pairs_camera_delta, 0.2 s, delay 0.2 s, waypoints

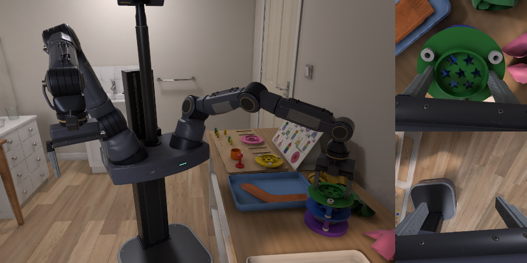R -306 92 686, 3 94 34, -87 19 -46, 110. L 463 203 893, 3 94 34, 81 18 -56, 85. Base. Camera 1410, -3 -94 -34

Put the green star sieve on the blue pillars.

R: position x=+0 y=+0 z=+0 | L: position x=-1 y=+4 z=+1 grip=+13 | base forward=-1 left=+0 turn_left=+0.0
